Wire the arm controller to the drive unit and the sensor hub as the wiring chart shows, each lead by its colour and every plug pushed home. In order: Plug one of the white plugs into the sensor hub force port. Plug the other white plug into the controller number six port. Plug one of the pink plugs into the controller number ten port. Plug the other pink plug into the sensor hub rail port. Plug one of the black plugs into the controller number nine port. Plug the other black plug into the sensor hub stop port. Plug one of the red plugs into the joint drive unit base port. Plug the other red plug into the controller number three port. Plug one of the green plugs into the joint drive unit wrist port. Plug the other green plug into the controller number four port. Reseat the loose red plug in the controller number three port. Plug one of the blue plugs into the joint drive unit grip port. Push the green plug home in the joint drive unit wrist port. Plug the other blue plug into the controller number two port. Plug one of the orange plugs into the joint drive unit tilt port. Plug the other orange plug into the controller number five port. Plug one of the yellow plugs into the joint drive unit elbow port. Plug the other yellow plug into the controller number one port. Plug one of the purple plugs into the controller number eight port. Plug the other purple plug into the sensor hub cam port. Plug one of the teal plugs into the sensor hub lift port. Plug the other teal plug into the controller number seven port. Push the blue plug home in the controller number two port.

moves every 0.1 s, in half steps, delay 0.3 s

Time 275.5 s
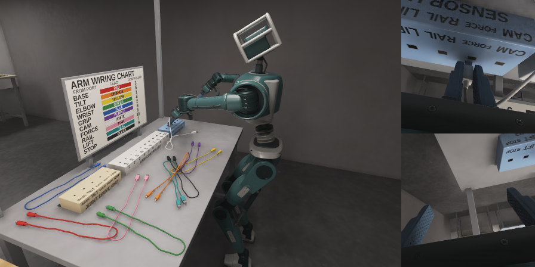C523 R498601654438576520470500405110e601566671 L450634602443579522464500407015e484575517

L512508504499502494500
L509510502499500494500
L504510501499498494500
L504510501501496496500
L503510500501496496500
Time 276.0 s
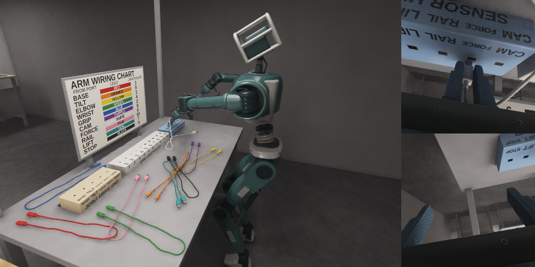C523 R498601654438576520470500405110e601566671 L450634602442579521465500406015e484575517

L504510501500496497500
L507510500498498496500
L509508502
L510510500
L513510500
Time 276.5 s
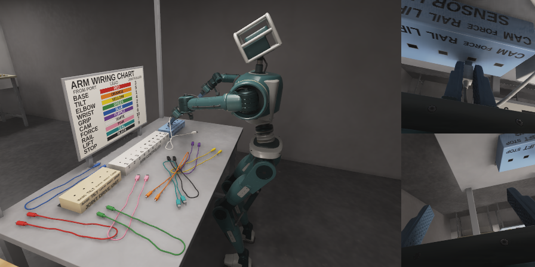C523 R498601654438576520470500405110e602566671 L451634602442579520468501405015e485576518

L514510501
L513510500
L513510500
hold
hold
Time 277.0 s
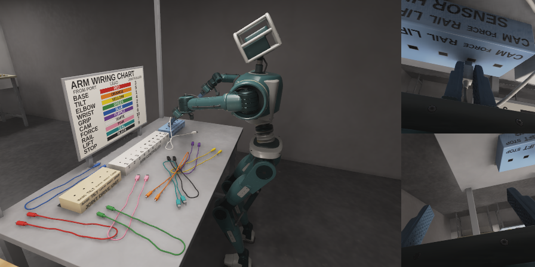C523 R498601654438576520470500405110e601566671 L451634602442579519469500405015e485576518

hold
L508510499
L510510497
hold
L506510495
L505510494
L503510492
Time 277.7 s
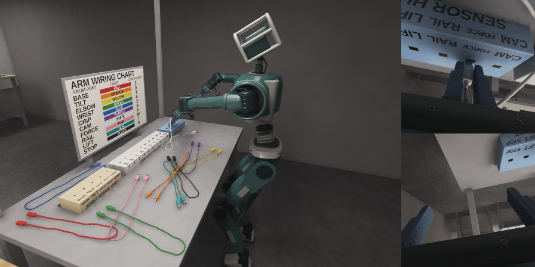C523 R498601654438576520470500405110e602566671 L452634602442579520469500405015e484576517

L500510493
L499510492
L497510488
hold
L496508492
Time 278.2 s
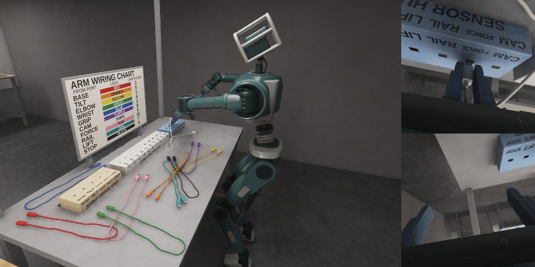C523 R498601654438576520470500405110e602566671 L453634601442579521468501405015e484576516

hold
hold
L493520492
L493528492
L493528492
L493526492496498495514
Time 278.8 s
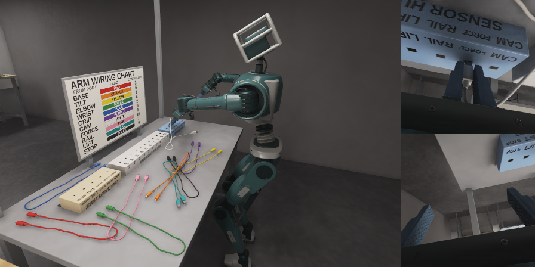C523 R498601654438576520470500405110e602566671 L453635600443580521467502406015e484576515

L493526492496498495508
hold
hold
hold
L497502500
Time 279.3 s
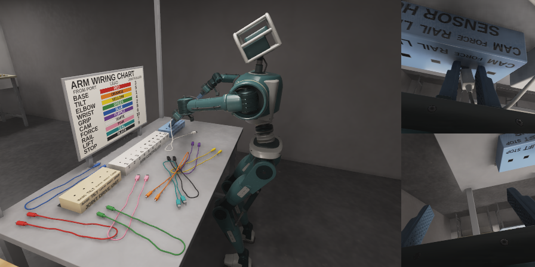C523 R498601654438576520470500405110e601566671 L452637599443580520468501405023e484578515

L497500500
L498498499
L500498500
hold
L500498500500500500490
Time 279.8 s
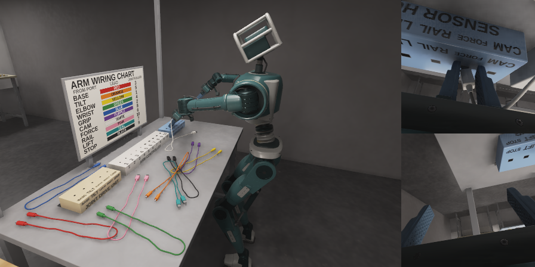C523 R498601654438576520470500405110e602566671 L452637599444580520468501405023e484578515

L500498500500500500490
L498500499500500500490
L495500494499498502492
L495500494499498502492
L496500492497498500492
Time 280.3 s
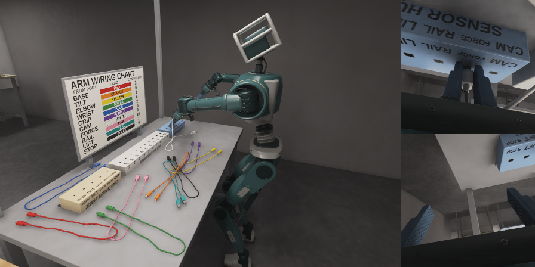C523 R498601654438576520470500405110e602566671 L452637600444580521467502405016e484577515

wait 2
L496502492
L495506494
L495514494
L496518492
L496518492
L496520492
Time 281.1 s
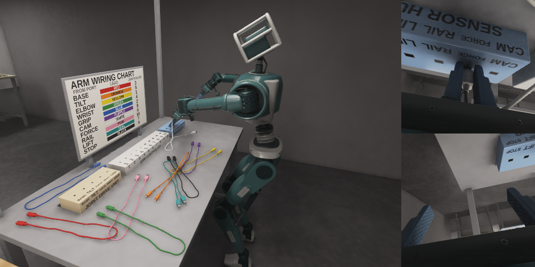C523 R498601654438576520470500405110e602566671 L452637600444580521467502406015e484578515

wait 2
L496512492
L496504492
L496492492
L496480492
L500466490497496500500
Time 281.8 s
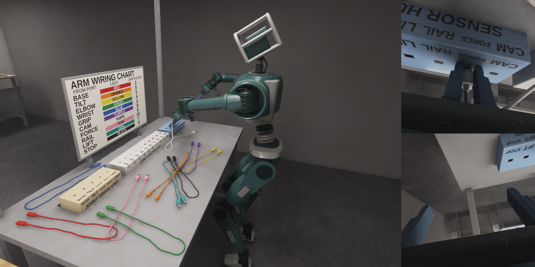C523 R498601654438576520470500405110e602566671 L452637600443579521467501406015e484578516

L511462496
L515468496e494476498
L521474495
L519480494498498499500
L518488496
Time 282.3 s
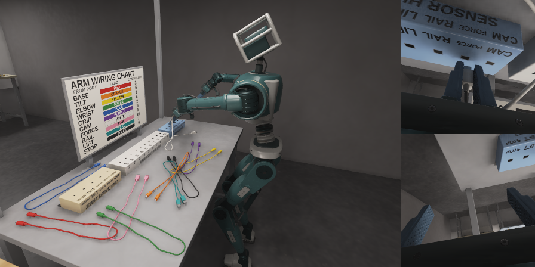C523 R498601654438576520470500405110e601566671 L453632599444580519469500405015e483575514

L510494500
hold
hold
L500500500
L503500500501500498500
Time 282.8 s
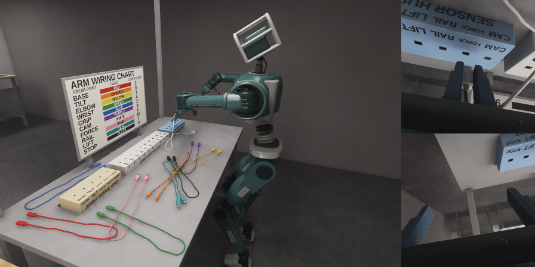C523 R498601654438576520470500405110e602566671 L457627598444581518469500405015e482572514

L512506497504498488500
L523512492507494473500
L536518489512488457500
L548522486515484446500
L558528483515480436500
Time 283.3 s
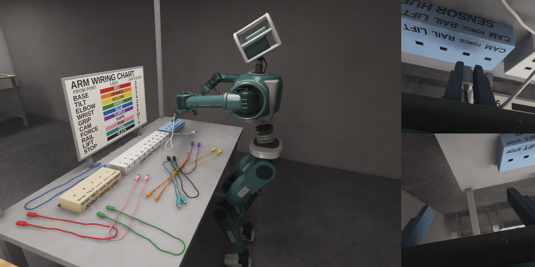C523 R498601654438576520470500405110e602566671 L458627598447582519470502405015e482573513

L561530481515478429500e499540464
L564526480512476427500
L565520479508476426500
L568520478503478425500
L567518480502478424500
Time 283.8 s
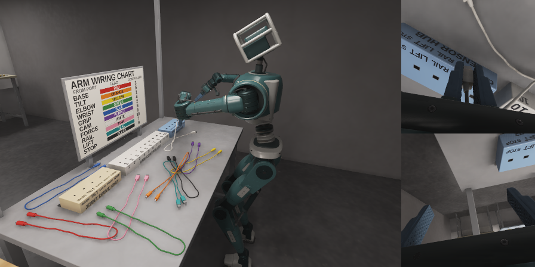C523 R498601654438576520470500405110e602566671 L471634594489596525492524403015e481581505

L564518480496480425500
L560518480494482428500
L552520484494486438500
L541524485494490451500
L526528489495496466500
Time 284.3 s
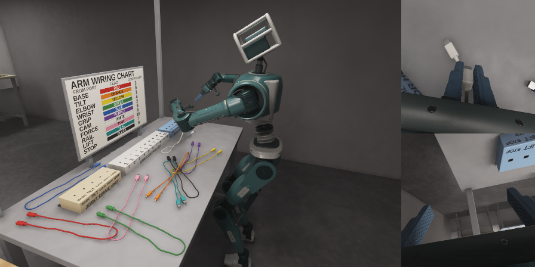C523 R498601654438576520470500405110e602566671 L488638588547583531528519406015e485595500

L513530492496498482500
L507526498
L503520500
L500512500500500500500
hold
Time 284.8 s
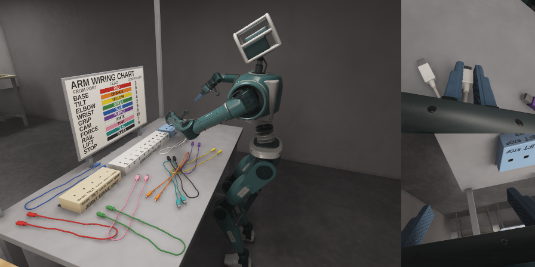C523 R498601654438576520470500405110e602566671 L497645585573560532540500408015e491604501

hold
L500502500500500500515
hold
L500500500
hold
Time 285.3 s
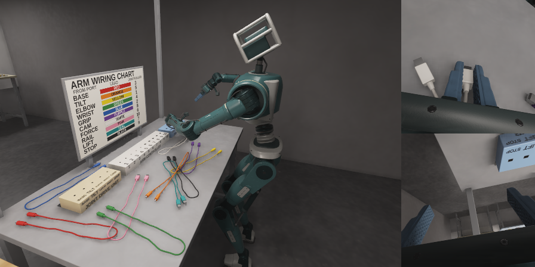C523 R498601654438576520470500405110e601566671 L498647585574560532540499408015e491605501

L498498499
L489488494
L480474490499498502500
L471460489498494503500e480476483
L468452489495490504500e478472479
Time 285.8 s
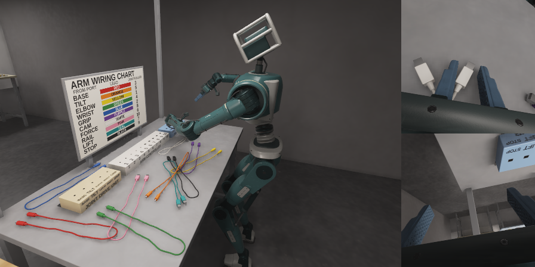C523 R498601654438576520470500405110e602566671 L498648585574560532540499408030e491605501

L469450495491480508500e478474469
L475456504485468514500
L479472515482452517500
L484488525484442518500
L487502530488442516500
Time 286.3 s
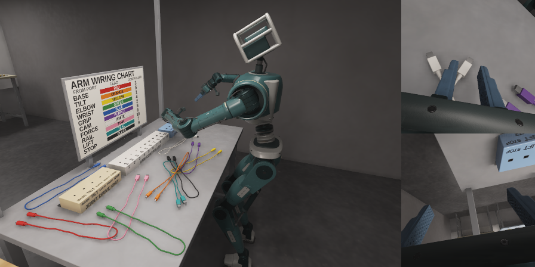C523 R498601654438576520470500405110e602566671 L491639582570563534545498411030e487599496

L489508532492446514500
L493510527496456509500
L493506520499466504500
L496504509500482503500
hold
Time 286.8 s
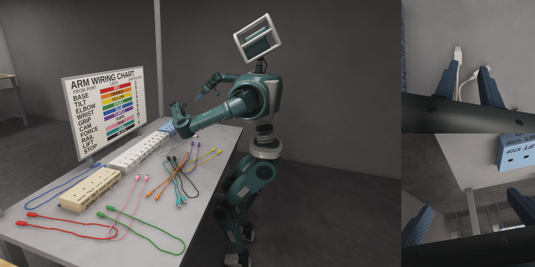C523 R498601654438576520470500405110e602567671 L486635589537577551583498444030e485597488

hold
hold
hold
L503520510501500498500
L507540518502502497500
L511554523504502495500
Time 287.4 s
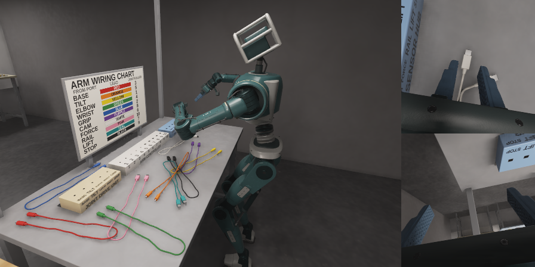C523 R498601654438576520470500405110e602567671 L486636591526579556590500457030e485598487

L509554522502502497500e515520521
L508544516501502498500e511514516
L506528509e507510510
L502516504e505506504
hold
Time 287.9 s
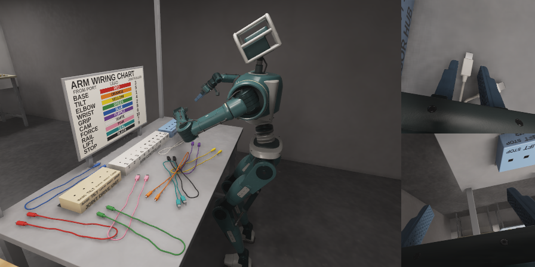C523 R498601654438576520470500405110e601567671 L487646595529577557590498456030e488602491

L500500500
L500498500500500500470
hold
L500500500
hold
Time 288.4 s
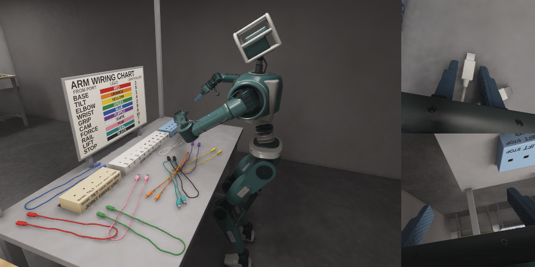C523 R498601654438576520470500405110e601566671 L488650597530577557589498455030e489604492

hold
L500500500
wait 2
L497486498500502503500
L495470494501504508500
L493454492501506516500
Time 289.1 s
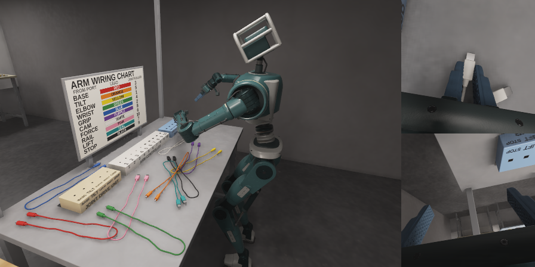C523 R498601654438576520470500405110e602566671 L488649597530576557589498455015e489604492

L492448491499510524500
L488446493497518538500
L484452495496524549500
L482460497494530558500
L481464499490534564500e476442515
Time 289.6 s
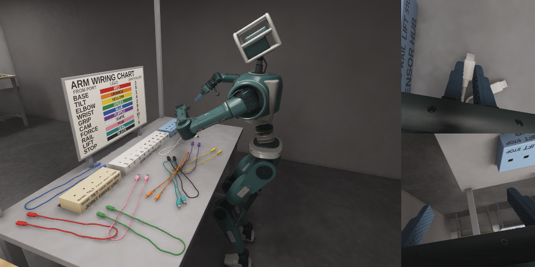C523 R498601654438576520470500405110e602566671 L486640595522580556586511450015e486599490

L480466500486536566500
L477464501483536567500
L474466501480536565500
L470468503475536564500
L465474504471534563500
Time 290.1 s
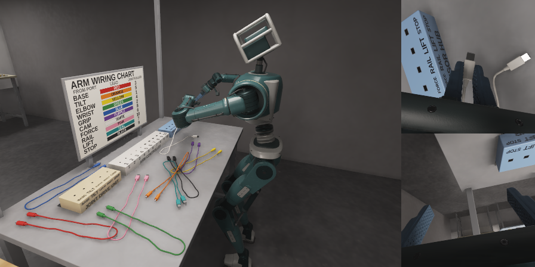C523 R498601654438576520470500405110e601567671 L481629594489588547551545427015e480586493

L461478506468534563500e499442544
L455484507466532559500e504446548
L450492507463530557500e509456549
L444506511463526550500e511472546
L443518513468520543500
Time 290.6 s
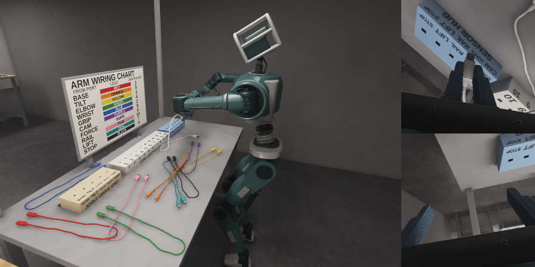C523 R498601654438576520470500405110e601566671 L473622595453581535496539408015e479572503

L450522510475514531500
L461520509482510521500
L479512505490506513500
L493506502
hold
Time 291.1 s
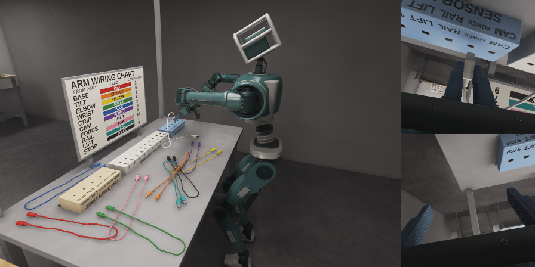C523 R498601654438576520470500405110e601567671 L460625598431567526471507405015e482566514

hold
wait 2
L493506502
L485514506
L481520509
L480520510
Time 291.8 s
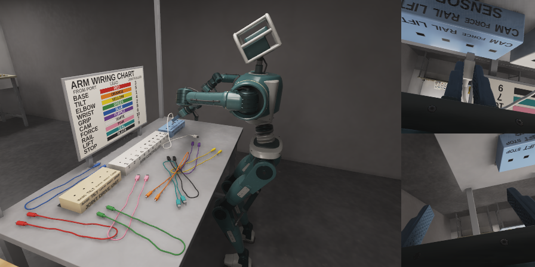C523 R498601654438576520470500405110e601567671 L457627599428564525468501405015e482566516

L481516509
L481512506
L488510503
L493508502e502498504
L499508502
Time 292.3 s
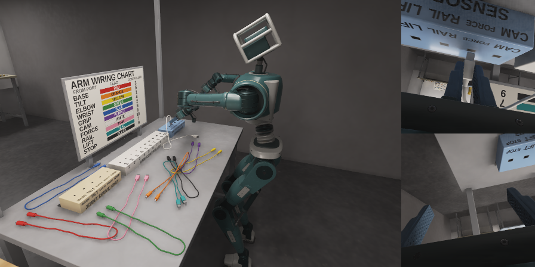C523 R498601654438576520470500405110e601567671 L452631601428564525468501405015e483570517

L502508501
L500508500
L496510502
L499510502500502497500
L500514503
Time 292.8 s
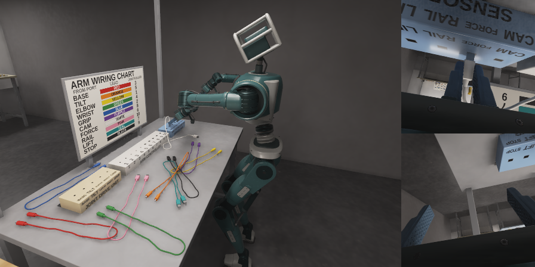C523 R498601654438576520470500405110e601567671 L451633601427564525468501405015e484570518

L502520501
L503522502
L500526503
L500526503
hold
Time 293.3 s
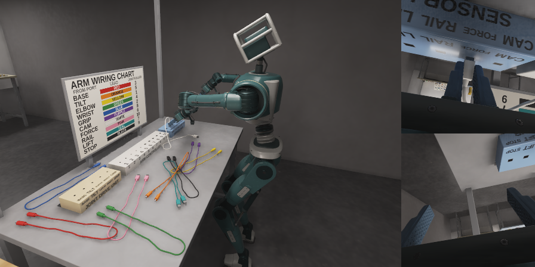C523 R498601654438576520470500405110e601567671 L450635601427564525468501405015e484572518

L502520501
hold
hold
L499502502500500500500
hold
hold
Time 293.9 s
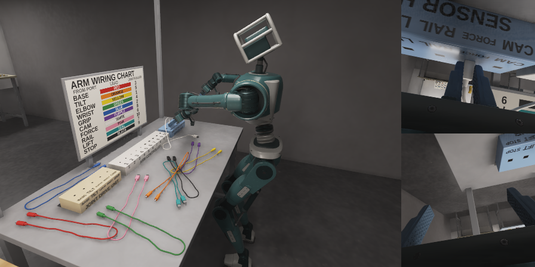C523 R498601654438576520470500405110e601567671 L450636601426563525468500405015e485573519

hold
L500500500500500500500
hold
hold
hold
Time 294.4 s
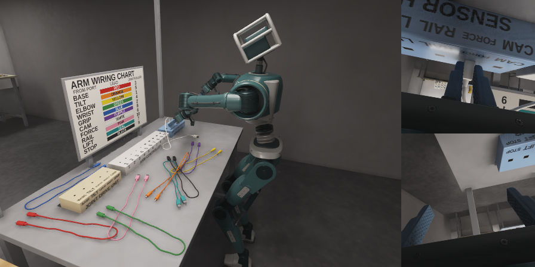C523 R498601654438576520470500405110e602567671 L450636601426563525468500405015e484573519

L500500500500500500515
hold
hold
hold
L503500500
L511500498501500496500
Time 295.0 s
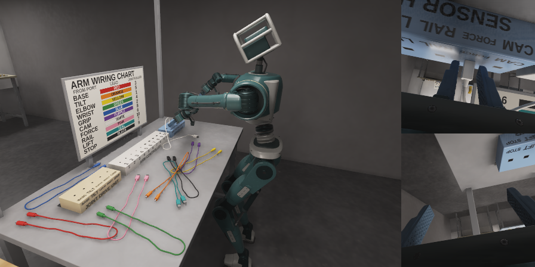C523 R498601654438576520470500405110e602567671 L450636601427563525468500405030e484573519

L524494495499502494500
L536478489496502492500
L546462485494502488500
L558458478487502478500e492460491
L567462477479504465500
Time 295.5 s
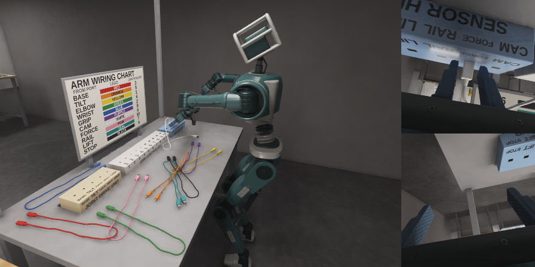C523 R498601654438576520470500405110e601567671 L454635601428565525467501406030e484572518

L571472478471506451500
L571484478467508443500
L570494480466510438500
L569502484469512435500
L566510484470512433500
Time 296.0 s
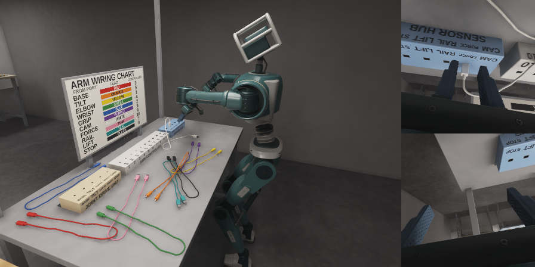C523 R498601654438576520470500405110e602566671 L470626595452586514463495407030e482564515

L563516482472512434500
L555528483474510438500
L544536485478508446500
L530536490484508458500
L520530493489506472500
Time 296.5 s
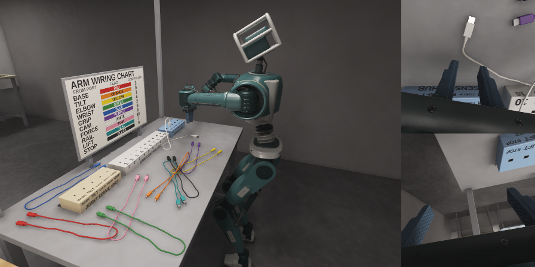C523 R498601654438576520470500405110e602566671 L487628590508599490450495414030e485568520

L510516497494502485500
L503506500
hold
hold
L504522495
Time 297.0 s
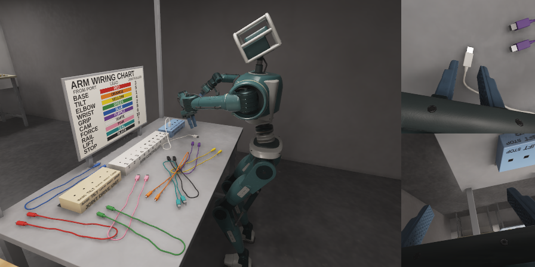C523 R498601654438576520470500405110e601566671 L493634588534591477445500417030e490577527

L507544490499500502500e499516494
L508560489497500500500
L510562490
L510550493
L506532495
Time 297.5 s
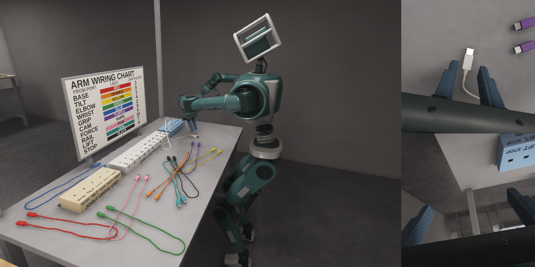C523 R498602654438576520470500405110e602567671 L494639587534591477445499416030e490579527

L502514497
hold
hold
L500500500500500500470
hold
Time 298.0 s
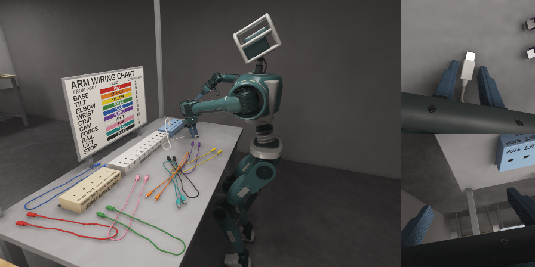C523 R498601654438576520470500405110e601567671 L496650585534591476445499416030e492584526

hold
hold
hold
hold
hold
hold
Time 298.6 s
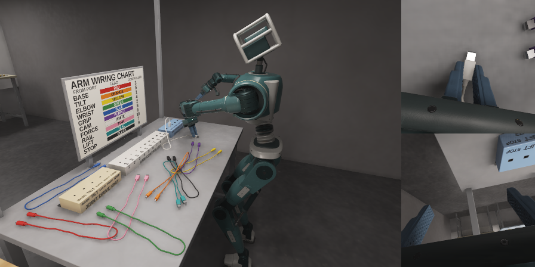C523 R498601654438576520470500405110e601567671 L496650585534591476445499416015e492584526

L497484500
L493468500500500503500
L489452492501498508500
L484442481505498514500
L467438461509496524500e454454428
L449440437513494532500e447444406
L436444415516494542500
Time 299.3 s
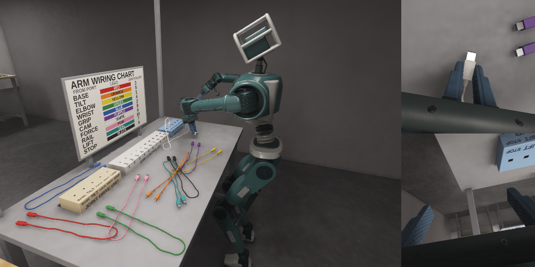C523 R498601654438576520470500405110e601567671 L494642584530593477446497416015e490581524

L430446403519492549500
L429448398522492551500
L426452398523492552500
L419464398525492551500
L412474397525492551500e525484359
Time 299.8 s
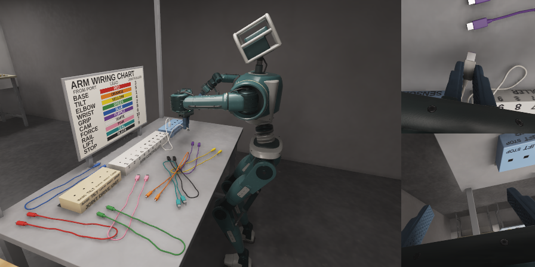C523 R498602654438576520470500405110e602567671 L481629568500600491452492413015e477568498

Re500502500 L408486399525492551500e537498363
L406490405526492549500e549512374
L405500417525494546500e553522388
L404506431523494542500e549522414
L411516456518496533500
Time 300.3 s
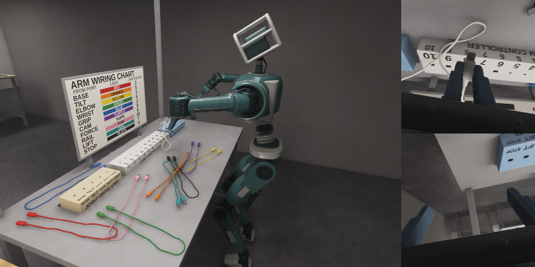C523 R498601654438576520470500405110e602567671 L456620538452586514463494407015e480563460

L423524480514498525500
L441526496508498516500
L459522505506498509500
L478512506
hold
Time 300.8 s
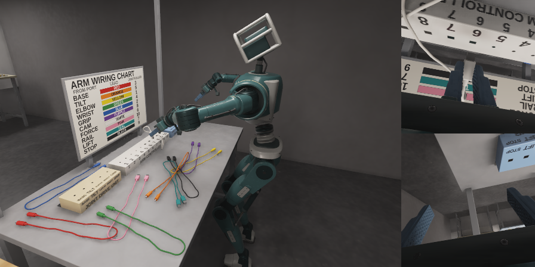C523 R498601654438576520470500405110e602567671 L434623526428565525467500405015e490569441

L499500502
hold
hold
hold
L493508502505500514500
L488518503508500526500
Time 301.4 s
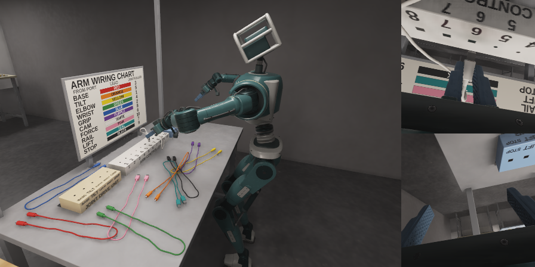C523 R498601654438576520470500405110e601567671 L430626527426562525468501405015e489571443

L484526505510500530500
L482524507510500530500
L484518505507500520500
L485512504504502511500
L486508505e494500508
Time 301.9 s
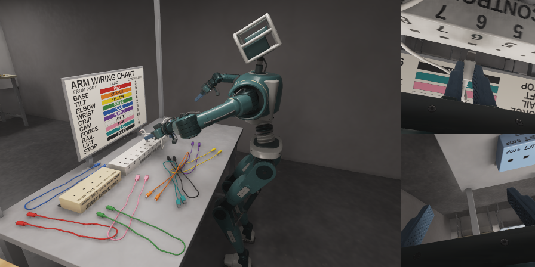C523 R498601654438576520470500405110e601567671 L427629528417547529468501405015e490577443

L492508504500500503500e494500508
L499508502
L504510498
L500510500
L497514500
